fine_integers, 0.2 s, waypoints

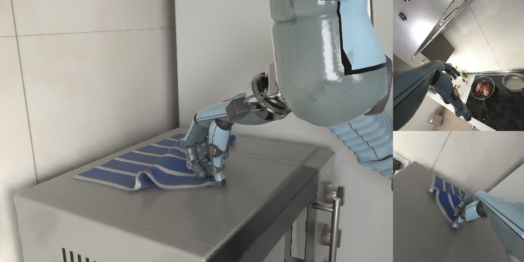R 337 -525 1291, 0 -1 -100, 37 -93 1, 22, tips 16 70 127, 25 108 127, 7 108 127, -11 109 123, -28 111 106. L 514 -18 1519, 0 0 -100, -100 0 0, 108, tips 16 -23 126, 25 -155 127, 7 -155 127, -11 -156 122, -28 -156 103. Camera 485 45 1523, -21 -94 -27, -98 22 -2
33685,-52484,129065,30761,5955,-23,2164,1645,6986,12682,2472,10797,12672,672,10802,12691,-1102,10860,12268,-2781,11089,10575,51396,-1793,151943,22225,-22185,6,10800,1609,-2289,12635,2491,-15524,12731,650,-15510,12730,-1140,-15582,12246,-2798,-15571,10313

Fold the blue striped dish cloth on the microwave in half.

33827,-52896,128865,30742,6201,20,133,1744,8764,12229,2372,9704,12472,621,10284,12540,-1102,10344,12268,-2781,10731,10576,51426,-1844,151948,22231,-22181,1,10800,1609,-2288,12635,2491,-15524,12731,650,-15510,12730,-1140,-15582,12246,-2798,-15571,10313
